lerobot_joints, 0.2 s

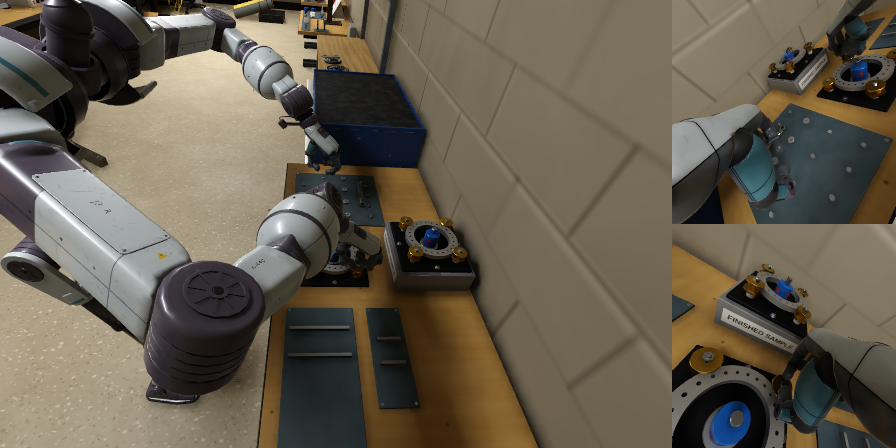R joints 101 40 -103 111 35 -75 95, 699 -101 849, -1 -2 -100, 98 -19 0, 5, tips 24 39 133, 27 74 136, 9 55 80. L joints 98 75 -96 123 54 -43 37, 604 294 904, 0 0 -100, -91 42 0, 9, tips 24 -37 133, 27 -79 135, 8 -54 93. Torso joints 483. Base. Camera 548 -707 1554, 9 74 -66, 100 -5 8
{"right_j1.pos": 100.7, "right_j2.pos": 40.4, "right_j3.pos": -103.1, "right_j4.pos": 111.5, "right_j5.pos": 35.3, "right_j6.pos": -75.5, "right_j7.pos": 95.1, "right_grip.pos": 4, "right_thumb_x.pos": 23.7, "right_thumb_y.pos": 39.3, "right_thumb_z.pos": 133.2, "right_index_x.pos": 26.6, "right_index_y.pos": 73.8, "right_index_z.pos": 135.6, "right_middle_x.pos": 9.1, "right_middle_y.pos": 55.3, "right_middle_z.pos": 79.6, "left_j1.pos": 97.9, "left_j2.pos": 75.4, "left_j3.pos": -95.8, "left_j4.pos": 123.4, "left_j5.pos": 53.8, "left_j6.pos": -43.2, "left_j7.pos": 36.7, "left_grip.pos": 8, "left_thumb_x.pos": 24.2, "left_thumb_y.pos": -37.3, "left_thumb_z.pos": 133.0, "left_index_x.pos": 26.6, "left_index_y.pos": -79.2, "left_index_z.pos": 135.2, "left_middle_x.pos": 8.2, "left_middle_y.pos": -54.3, "left_middle_z.pos": 93.1, "t1.pos": 482.7, "forward.pos": 0.0, "left.pos": 0.0, "turn_left.pos": 0.0}

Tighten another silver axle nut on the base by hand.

{"right_j1.pos": 104.1, "right_j2.pos": 45.0, "right_j3.pos": -106.7, "right_j4.pos": 110.7, "right_j5.pos": 39.1, "right_j6.pos": -53.8, "right_j7.pos": 71.5, "right_grip.pos": 7, "right_thumb_x.pos": 23.5, "right_thumb_y.pos": 36.6, "right_thumb_z.pos": 133.2, "right_index_x.pos": 26.0, "right_index_y.pos": 75.5, "right_index_z.pos": 135.6, "right_middle_x.pos": 9.1, "right_middle_y.pos": 54.8, "right_middle_z.pos": 82.1, "left_j1.pos": 97.9, "left_j2.pos": 75.4, "left_j3.pos": -95.8, "left_j4.pos": 123.3, "left_j5.pos": 53.9, "left_j6.pos": -43.2, "left_j7.pos": 36.6, "left_grip.pos": 7, "left_thumb_x.pos": 24.3, "left_thumb_y.pos": -36.6, "left_thumb_z.pos": 133.3, "left_index_x.pos": 26.6, "left_index_y.pos": -79.0, "left_index_z.pos": 135.2, "left_middle_x.pos": 8.0, "left_middle_y.pos": -54.4, "left_middle_z.pos": 93.0, "t1.pos": 482.3, "forward.pos": 0.0, "left.pos": 0.0, "turn_left.pos": 0.0}
